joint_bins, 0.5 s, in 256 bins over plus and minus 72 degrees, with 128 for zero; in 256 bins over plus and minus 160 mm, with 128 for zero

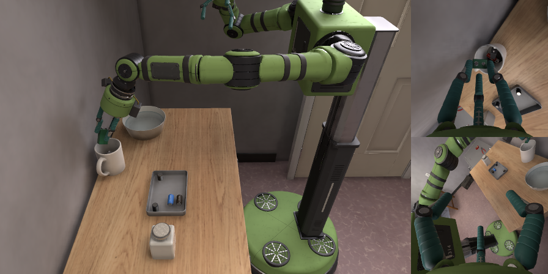R joints 60 33 -15 123 -77 88 4, 393 -48 376, 12 88 -45, 98 -19 -11, 102. L joints 99 23 -111 41 -82 59 -12, 738 269 152, 47 4 -88, -45 -85 -27, 30. Torso joints 830. Camera 447 985 715, 0 -77 -63, -100 1 0

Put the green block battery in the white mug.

128 128 128 128 128 128 128 255 121 126 128 124 127 122 127 52 128
